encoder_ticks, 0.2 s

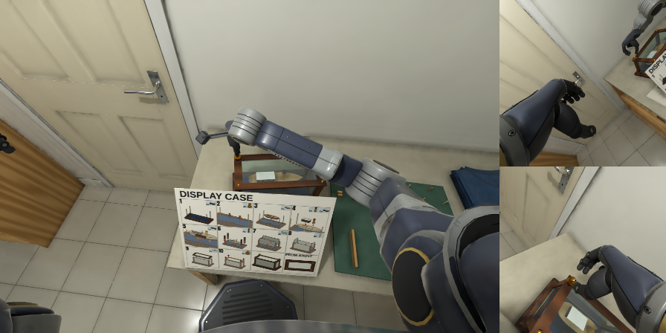R joints 21 52 -75 88 21 -78 52, 546 -28 1020, 0 0 -100, 99 10 0, 26, tips 15 26 124, 24 67 125, 6 67 125, -10 40 66, -21 39 60. L joints 95 67 -45 102 99 -94 -28, 377 412 1259, 18 -11 -98, -85 49 -21, 66, tips 15 -6 125, 21 -87 125, 4 -87 125, -12 -88 122, -27 -89 109. Torso joints 728. Base. Head -9 56. Camera 103 -9 1577, 54 -8 -83, -15 -99 0
2288,2636,1198,3053,2287,1165,2644,26,15,26,124,24,67,125,6,67,125,-10,40,66,-21,39,60,3123,2812,1536,3204,3176,976,1734,66,15,-6,125,21,-87,125,4,-87,125,-12,-88,122,-27,-89,109,728,0,0,2048,1951,2691

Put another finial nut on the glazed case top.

2282,2652,1215,3066,2302,1140,2639,26,14,26,124,24,67,125,6,67,125,-10,40,66,-21,39,60,3123,2812,1536,3204,3176,976,1734,66,15,-6,125,21,-87,125,4,-88,125,-12,-88,122,-27,-90,109,728,0,0,2048,1951,2691
